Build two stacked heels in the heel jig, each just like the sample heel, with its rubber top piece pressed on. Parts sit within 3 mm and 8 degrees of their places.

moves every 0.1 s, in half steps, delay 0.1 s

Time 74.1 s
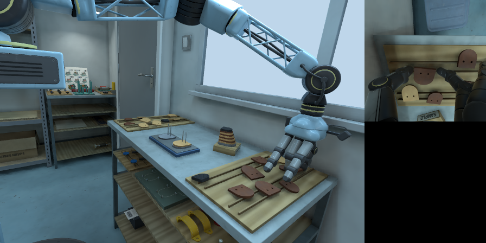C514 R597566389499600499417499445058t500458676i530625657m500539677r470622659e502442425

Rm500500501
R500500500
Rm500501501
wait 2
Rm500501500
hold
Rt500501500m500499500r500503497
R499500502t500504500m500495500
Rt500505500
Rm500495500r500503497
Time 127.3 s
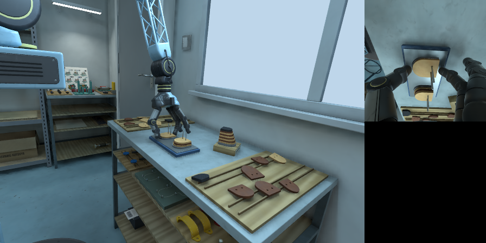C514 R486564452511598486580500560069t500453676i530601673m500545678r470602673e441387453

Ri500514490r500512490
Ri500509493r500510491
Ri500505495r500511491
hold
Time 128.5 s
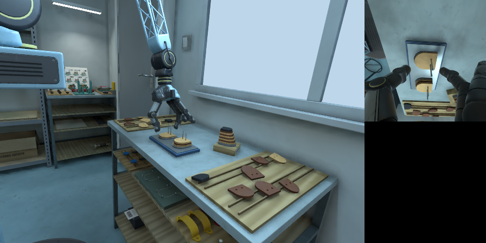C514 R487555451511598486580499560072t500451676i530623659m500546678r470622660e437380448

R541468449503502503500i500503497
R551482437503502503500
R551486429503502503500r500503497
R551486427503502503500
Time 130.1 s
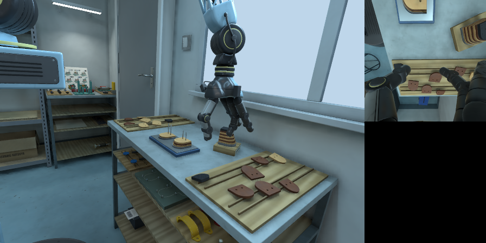C514 R535544397503600496584499554072t500451676i530623659m500546678r470615665e474375395

R578520459505502504500
R573526462504504501500r500505496
R563534468504504501500r500505496
R546542477r500505496
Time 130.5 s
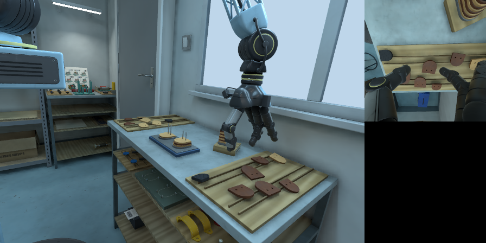C514 R551548389501600499585500552072t500451676i530623659m500546678r470619662e485384386

R527550485r500503497
R508546492
R501532498r500502498
R500516500
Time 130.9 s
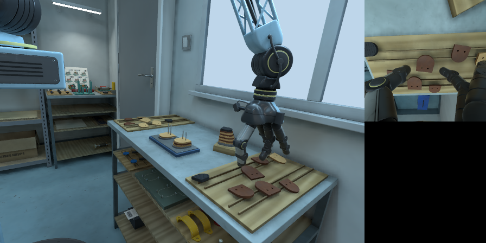C514 R558558385500600500586500551072t500451676i530623659m500546678r470623658e493393383

R498508501
hold
hold
hold
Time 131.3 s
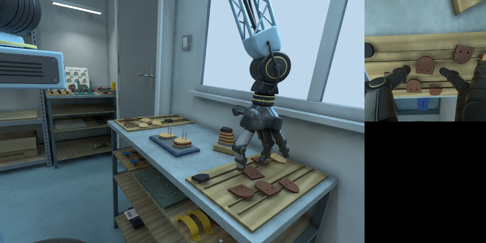C514 R558561385500600500586500551072t500451676i530623659m500546678r470625657e494395383

R502502501t500504500i500502498m500497500
R502506501t500505500m500495500
R500510500t500505500
R500512500t500501500m500499500
R499512502t500504500i500502499m500495500r500498502
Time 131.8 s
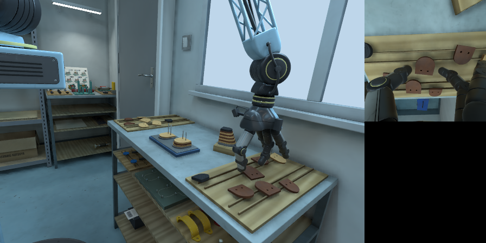C514 R558562385500600500586500551065t500455676i530622660m500543678r470625657e495396383

R501512502501498498500t500502500i500503497m500498500r500501500
R502512501t500503500i500502498m500496500r500499500
R501512498t500501500i500502498m500499500r500500499
R501512498r500501499
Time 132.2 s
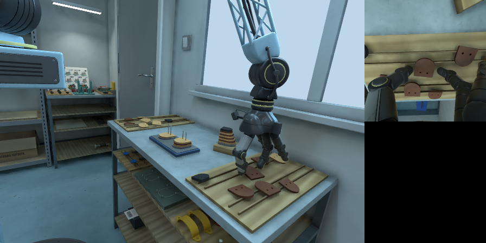C514 R558565385501600500585499552060t500457676i530624658m500540678r470624657e496397383

R500510500m500501500r500503497
R500506500r500503497
R500500500r500505496
hold
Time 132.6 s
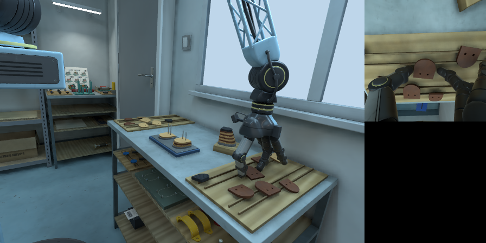C514 R558567385501600500585499552059t500458676i530625657m500540678r470621661e497399383

Rr500505496
Rr500503497
hold
hold
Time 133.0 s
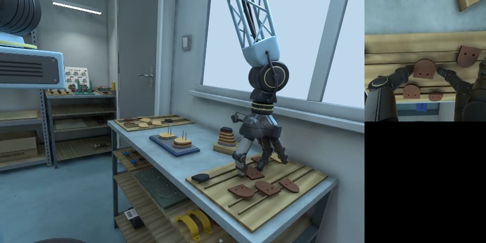C514 R558567385501600500585499552059t500458676i530625657m500540678r470624658e497399383

Rt500501500m500499500
Rt500504500m500496500
Rt500505500m500495500
Rt500505500m500495500
Rt500505500m500495500
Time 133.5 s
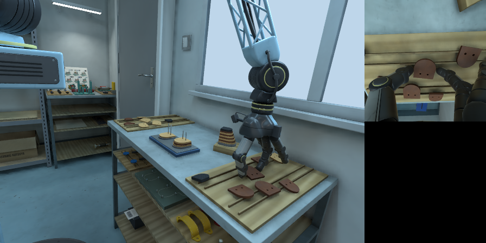C514 R558567385501600500585499552055t500460676i530625657m500537678r470625656e497399383

Rt500502499m500497499r500499501
Rt500505499i500495504m500493498r500495504
Rt500507498i500493506m500489497r500493506
Ri500493506m500490498r500493506
Ri500492506m500490498r500492506
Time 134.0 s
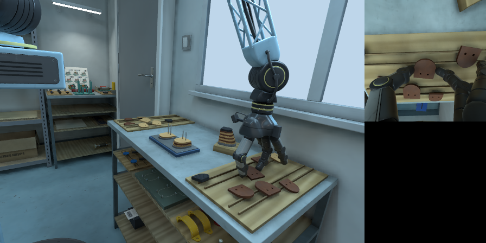C514 R558567385501600500585499552051t500461676i530620661m500535677r470620661e497399383

Rt500507499i500492506r500492506
Ri500492506r500492506
Ri500492505r500492505
Ri500492505r500492505
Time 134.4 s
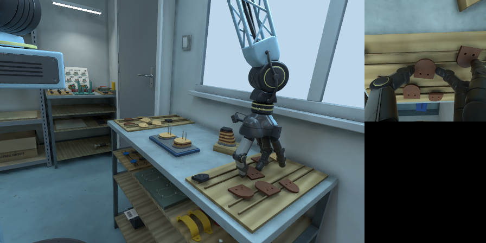C514 R558567385501600500585499552050t500462676i530611668m500535677r470611668e497399382

Ri500492505r500492505
R500500500i500492505r500492505
Ri500492505r500493504
hold
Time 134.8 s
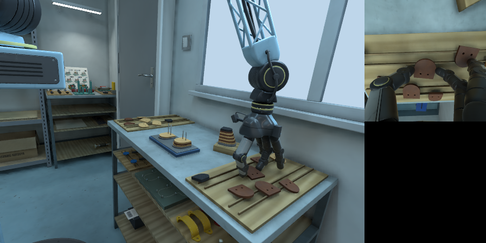C514 R558566385502600501585498552050t500462676i530605671m500535677r470601674e497399382

R498502499499500502500
Ri500496502r500498500
hold
R501500498r500498501
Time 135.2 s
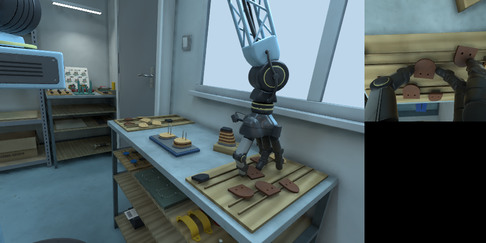C514 R558566385502600501585498552050t500462676i530604672m500535677r470597675e497398381

R499494498
R498484499i500495502r500498501
R491464502498494501500
R483448502498488499500i500496502
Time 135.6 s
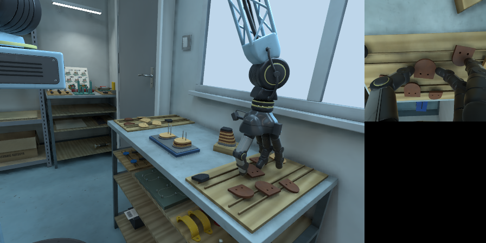C514 R558564385501600501585499552050t500462676i530599674m500535677r470595676e496397382

R465438505498480499500i500496502
R449438511498472499500
R443448519498468499500
R441462527498468499500
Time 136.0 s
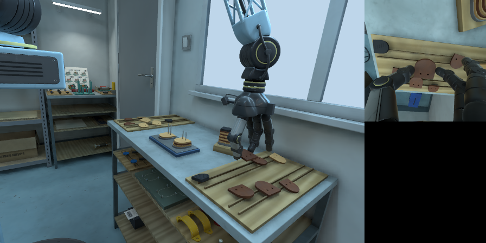C514 R549551387502600500575498566050t500462676i530596676m500535677r470595676e488385381

R441478532498466499500
R441486532498466499500
R445486535499466498500
R448484538499466498500
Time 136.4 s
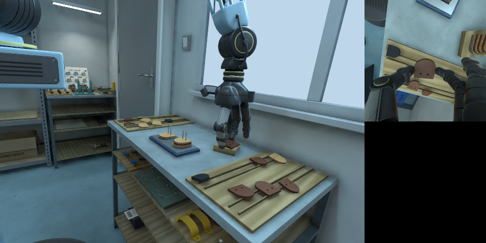C514 R537546394504600499555498584050t500462676i530595676m500535677r470595676e479377383

R446486539498468499500
R446488539498468499500
R446490537500466500500
R452492539501466498500
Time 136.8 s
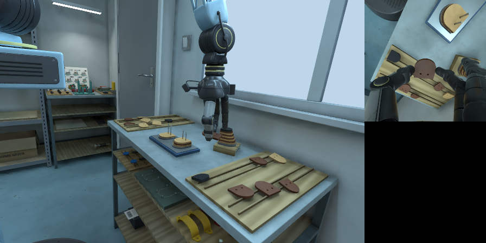C514 R525543402506600500532498595050t500462676i530595676m500535677r470595676e472371386

R458496540501466498500
R461500545501466498500
R463500544501468498500
R465498542501468498500
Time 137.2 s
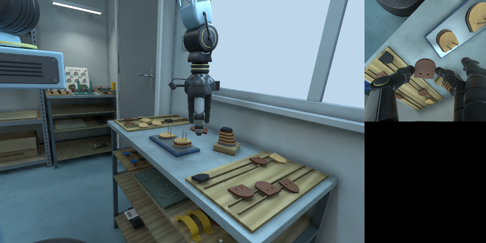C514 R516542411508600502506498600050t500462676i530595676m500535677r470595676e468368389

R465498544501466498500
R464500546501466498500
R464502548501466496500
R462502548501466496500
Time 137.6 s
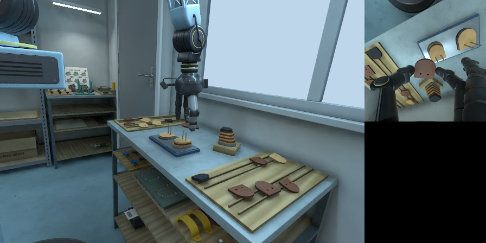C514 R508542421509600504480498598050t500462676i530595676m500535677r470595676e465367393

R460500547501468498500
R460500547501468498500
R459500557502468499500
R454502568502468499500
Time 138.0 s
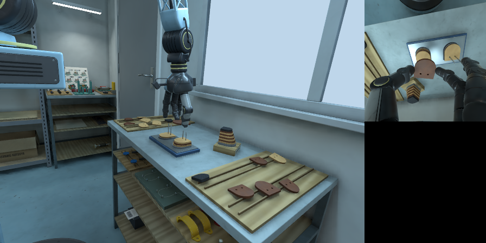C514 R499542432510599507456498590050t500462676i530595676m500535677r470595676e461366399

R449504571502470499500
R445506570502472499500
R457514557502478499500
R473524538501486498500
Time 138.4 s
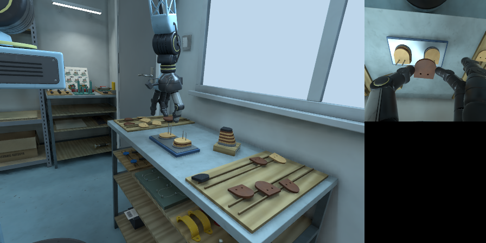C514 R489544447509599510437498578050t500462676i530595676m500535677r470595676e457366407

R488526522500494500500
R495520509502496501500
R500508500
hold
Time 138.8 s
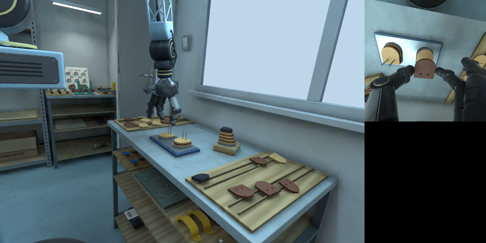C514 R486548451509599511433498574050t500462676i530595676m500535677r470595676e457370415

hold
R500500500
hold
R500504500
R502506501
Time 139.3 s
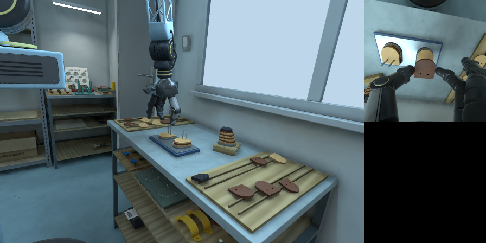C514 R486548451509599511433498574050t500462676i530595676m500535677r470595676e458370415

R502506501
R500506500
R500506500
R502506501
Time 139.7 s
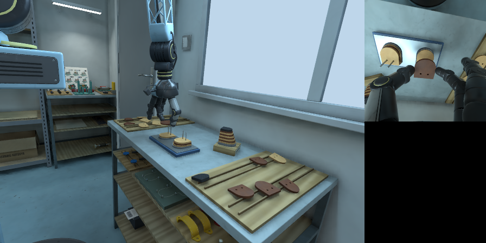C514 R486550451509599511433497574050t500462676i530595676m500535677r470595676e458371416

hold
R502502501
hold
R500502500
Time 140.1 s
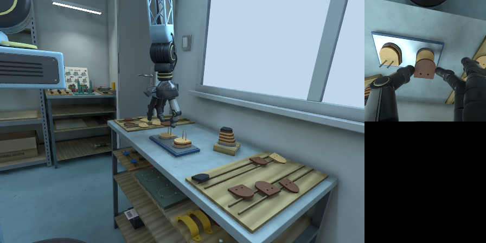C514 R487551452509599511433497574050t500462676i530595676m500535677r470595676e459372417

R500504500
R500504500
R502504501
R502504501
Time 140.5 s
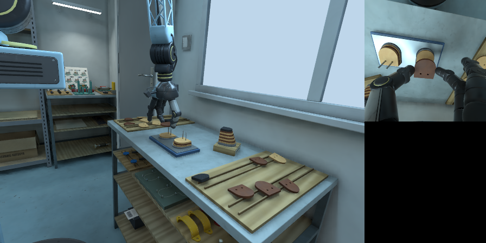C514 R487551452509599511433498574050t500462676i530595676m500535677r470595676e459372418

R500506500
R501508498
R501510498
R500510500
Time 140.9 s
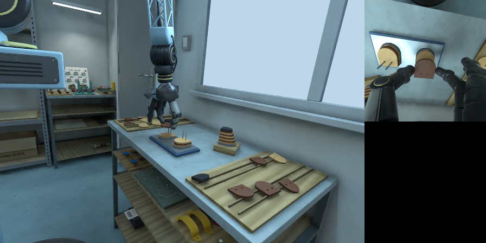C514 R487553452509599511433498574050t500462676i530595676m500535677r470595676e460373419

hold
hold
hold
R500502500
